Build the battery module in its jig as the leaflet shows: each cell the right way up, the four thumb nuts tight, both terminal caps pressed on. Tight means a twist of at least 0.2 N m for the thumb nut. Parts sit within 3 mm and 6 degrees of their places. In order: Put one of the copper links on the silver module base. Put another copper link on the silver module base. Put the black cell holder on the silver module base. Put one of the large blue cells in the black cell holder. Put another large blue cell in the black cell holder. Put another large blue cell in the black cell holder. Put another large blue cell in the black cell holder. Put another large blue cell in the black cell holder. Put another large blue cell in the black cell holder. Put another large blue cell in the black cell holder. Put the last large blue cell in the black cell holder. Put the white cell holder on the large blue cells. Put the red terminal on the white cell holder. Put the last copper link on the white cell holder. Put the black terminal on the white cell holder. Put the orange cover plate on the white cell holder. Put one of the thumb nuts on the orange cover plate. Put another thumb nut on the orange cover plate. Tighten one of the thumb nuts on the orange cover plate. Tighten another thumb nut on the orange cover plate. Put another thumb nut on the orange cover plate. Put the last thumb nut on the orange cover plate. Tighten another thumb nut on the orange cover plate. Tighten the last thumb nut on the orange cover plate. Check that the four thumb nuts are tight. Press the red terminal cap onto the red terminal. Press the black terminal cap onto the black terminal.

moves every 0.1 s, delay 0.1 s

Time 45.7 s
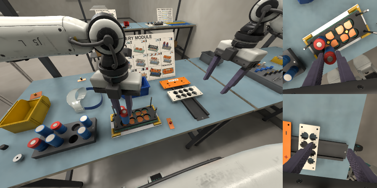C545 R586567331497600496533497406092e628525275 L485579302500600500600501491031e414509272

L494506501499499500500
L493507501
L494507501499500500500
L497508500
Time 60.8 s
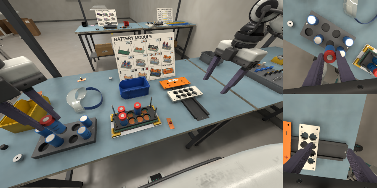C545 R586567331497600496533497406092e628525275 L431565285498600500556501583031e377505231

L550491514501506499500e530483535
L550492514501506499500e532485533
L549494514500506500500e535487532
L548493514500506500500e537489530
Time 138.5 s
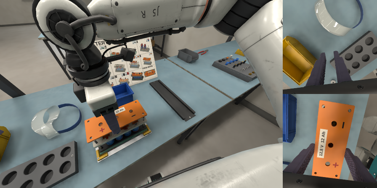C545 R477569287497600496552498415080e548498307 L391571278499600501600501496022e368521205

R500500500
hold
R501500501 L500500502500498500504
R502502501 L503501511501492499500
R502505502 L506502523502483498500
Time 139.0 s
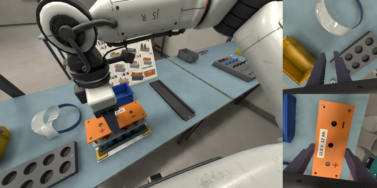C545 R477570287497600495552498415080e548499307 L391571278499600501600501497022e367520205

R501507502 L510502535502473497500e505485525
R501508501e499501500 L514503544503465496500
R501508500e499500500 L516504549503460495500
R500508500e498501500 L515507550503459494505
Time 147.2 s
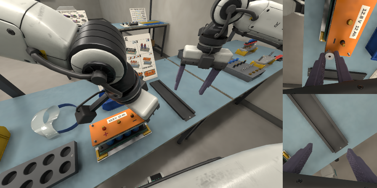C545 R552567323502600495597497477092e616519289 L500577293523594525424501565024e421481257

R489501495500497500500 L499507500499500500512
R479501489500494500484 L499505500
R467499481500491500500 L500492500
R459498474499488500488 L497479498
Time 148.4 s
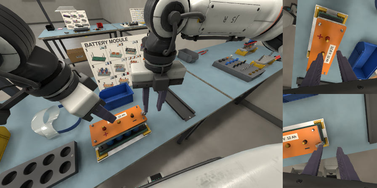C545 R509568297504600496598497521037e582507308 L467572288520596521418504557036e392487239

R491505494 L444502493497496502505
L445502493497496502500
R500500500 L445503493497495502497e479520466
L444504492497495503500
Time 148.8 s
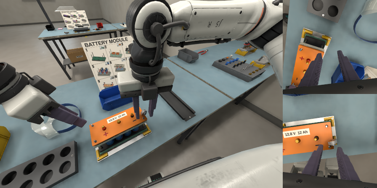C545 R503570294504600496596498526037e576507309 L442573284517597518415506552041e378498224

L444503491497496503500
L445503491496496502500
L445502493496495503500
L444501494497495503500
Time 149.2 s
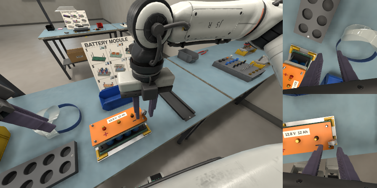C545 R503570294503600496596498526037e576507309 L418574280515598514411506546038e370509209

L442501495497495503500
L441502495497495503500
L443503495497495503504
L445503494497495503500
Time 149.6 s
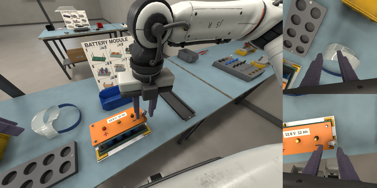C545 R503570294503600496596498526037e576507309 L394575277511599511408506539038e368518201

L444502493497496503500
L443502493497496503500
L442502492497495503500
L443501492498495503500
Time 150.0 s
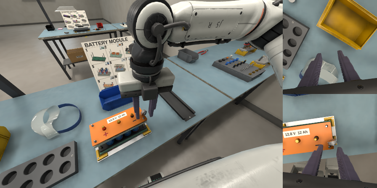C545 R503570294503600496596498526037e576507309 L373576274509599508406506534042e367522198

L443501492498495503500e500495506
L442502493497495503503e501492509
L442502494498496504500e501490513
L444504494498496504500e500493519
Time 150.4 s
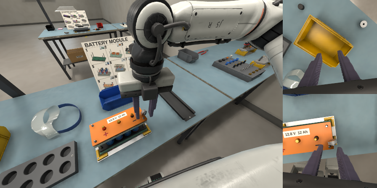C545 R503570294503600496596498526037e576507309 L345577269506600504404505526042e367521200

L446509493498495504500e500497521
L449517493498495503496
L456527495498497503500
L467535498499498503500
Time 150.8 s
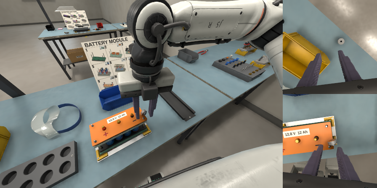C545 R503570294503600496596498526037e576507309 L325581266503600501402503520045e368520209

L480534500
L491527501500499502500
L497515501
hold
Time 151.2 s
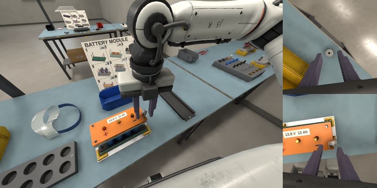C545 R503570294503600496596498526037e576507309 L313595264502600499402502517041e368524215

hold
hold
R500491500
R499481501499503499500
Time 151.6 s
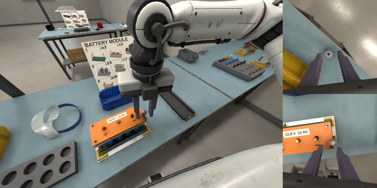C545 R503570294503600496596498526037e576507309 L313597264501600499401501517041e368524215

R499478501497515497500
R499481501495529495500
R499489502495536493500e491486496
R500496502496537492500e491488496 Le499504499
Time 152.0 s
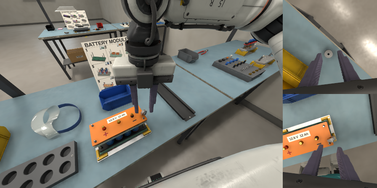C545 R503562294506599491600495504037e574503308 L313597264500600499401501517041e368524215

R500500502496537491500e490492498
R499501502497537490500
R499502503498537489500
R500502502499537489500
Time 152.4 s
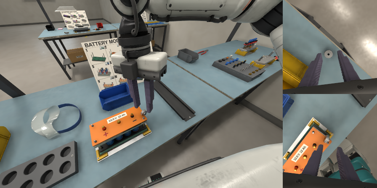C545 R503561295511597480584480450037e569499307 L312597264500600499401501517041e367525215

R500502502499537488500e489491496
R500502502500536486500
R500502503501536485500
R500501503502535485503
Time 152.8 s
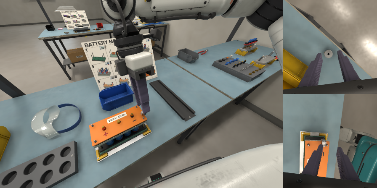C545 R503562295516594471539467414037e564495306 L313597264500600499401501517041e367525215

R500501502502535484500
R500501502503535483500e484493496
R501501503504534482500
R501501502504533481496
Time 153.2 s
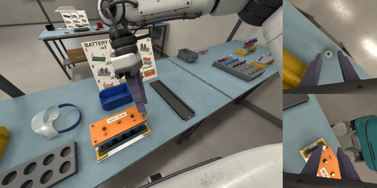C545 R502562296520591464488466407039e557493305 L313597264500600499401501517041e367525215

R500504502504532480500
R499506503505529481500e479498496
R499508502504522485500
R500509501503514490500
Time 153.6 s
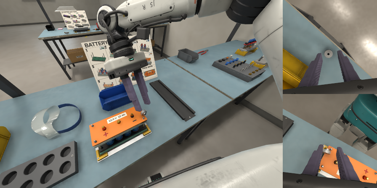C545 R501564298528586457432486428036e549492303 L313597264500600499401501517041e367525215

R501507501502507495500
R500503501
hold
hold
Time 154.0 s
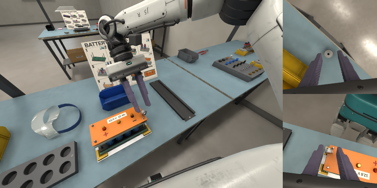C545 R501567298530584455422495438036e546493303 L313597264500600500401501517041e367525215

R500506500
R500512499
R501515499
R501514499500500501500
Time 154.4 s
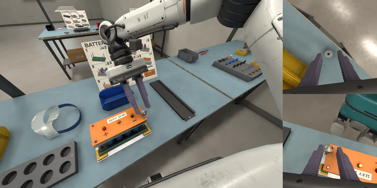C545 R501570298530584456422495438036e546494304 L313597264501600499401501517041e367525215

R501511499
R501507500500500500476
R500503501500500500500
R500501501
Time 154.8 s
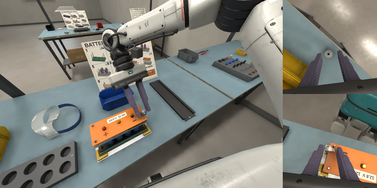C545 R502574298530584455422495438036e546496305 L313597264500600499401501517041e367525215

hold
R500498500
R501490500500499501500
R501483500499498504500
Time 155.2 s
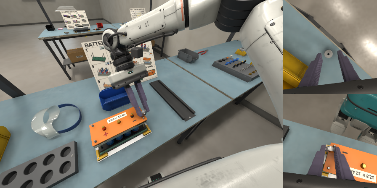C545 R502574298530584455422494437023e546496305 L313597264501600499401501517041e367525215

R500487499497494511500
R500496498496491517500
R499500498496490520500e532501502
R499501497496489521500
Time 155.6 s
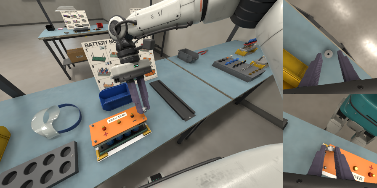C545 R502569297518587454432477430023e555494305 L313597264501600499401501517041e367525215

R499500496497489521500
R499500496498489520500
R499500497499489520500
R499500498500489520500
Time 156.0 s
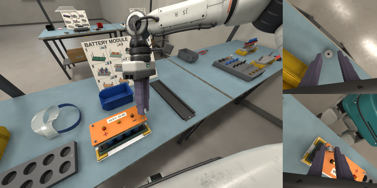C545 R502569296500588453452459423023e569497306 L313597264501600500401501517041e367525215

R499500498501489521500
R499500497501489521500
R500500498502489520500e530514496
R500499498503489520500
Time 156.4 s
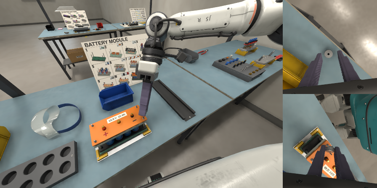C545 R503569295478585452485449416023e583503306 L313597264501600500401501517041e367525215

R500499497503490520500
R500499498504490520500
R500499498505490521500
R499499498505490521500
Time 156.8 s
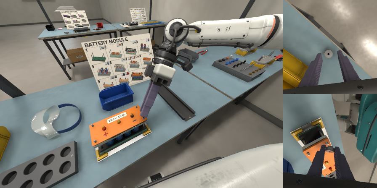C545 R503569294460578452515454412023e596511303 L313597264501600500401501517041e367525215

R500499498506490520500
R500499499507491520500
R499498499508491520500
R500499498508491520500e520515486
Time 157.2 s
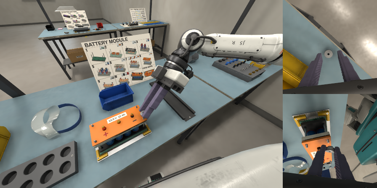C545 R503569293444568453539472413023e607520298 L313597264501600500401501517041e367525215

R500498498509492520500
R500499499509493519500
R500503499507495514500
R500507499504497509500
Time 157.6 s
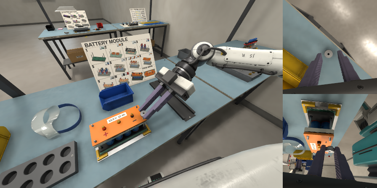C545 R503569293431556454554497416023e616527292 L313597264501600500401501517041e367525215

R500506499502498504500
R500502500501500501500
hold
hold
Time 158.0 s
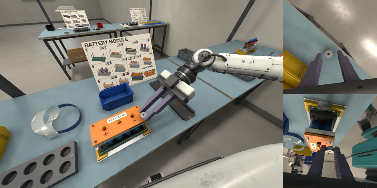C545 R503571292429553454556503417023e618530290 L313597264501600499401501517041e367525215

R500503502501500499500
R500504503502499499500
hold
R501501500
